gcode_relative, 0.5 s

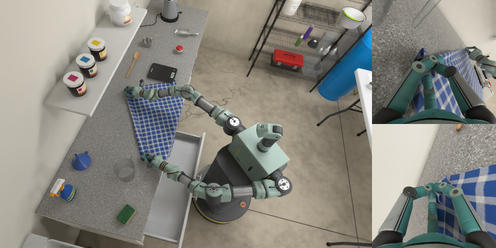R 446 -933 944, 48 -80 -36, -19 31 -93, 0, tips 0 -6 146, 5 3 147, -9 -1 147. L 561 -397 941, 35 -89 -31, -6 -35 93, 15, tips 0 -9 140, 4 16 142, 20 -7 137. Camera 765 154 2348, -34 -38 -86, -84 53 10

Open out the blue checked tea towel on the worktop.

T1 G91 G1 X0.7 Y-0.2 Z1.3 A0.0 B0.0 C0.0 S6.2
T1 M100 (thumb) 0.0 -22.7 13.5
T1 M100 (index) 22.4 12.9 21.5
T1 M100 (middle) -23.5 11.9 21.5
T2 G91 G1 X-0.1 Y-0.1 Z0.0 A0.0 B0.0 C0.0 S45.7
